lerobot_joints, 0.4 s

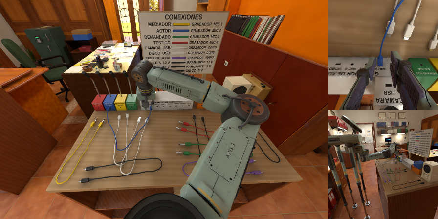R joints 46 101 -78 110 88 -87 62, 753 88 88, 34 3 -94, -6 100 1, 28. Torso joints 620. Base. Head 0 41. Camera 240 0 507, 75 0 -66, 0 -100 0
{"j1.pos": 46.4, "j2.pos": 101.4, "j3.pos": -78.1, "j4.pos": 110.1, "j5.pos": 87.7, "j6.pos": -87.1, "j7.pos": 61.9, "grip.pos": 24, "t1.pos": 619.7, "forward.pos": 0.0, "left.pos": 0.0, "turn_left.pos": 0.0, "pan.pos": 0.1, "tilt.pos": 41.2}

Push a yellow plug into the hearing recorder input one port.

{"j1.pos": 39.3, "j2.pos": 104.5, "j3.pos": -78.1, "j4.pos": 112.5, "j5.pos": 89.0, "j6.pos": -89.3, "j7.pos": 73.6, "grip.pos": 24, "t1.pos": 619.4, "forward.pos": 0.0, "left.pos": 0.0, "turn_left.pos": 0.0, "pan.pos": 0.1, "tilt.pos": 41.2}
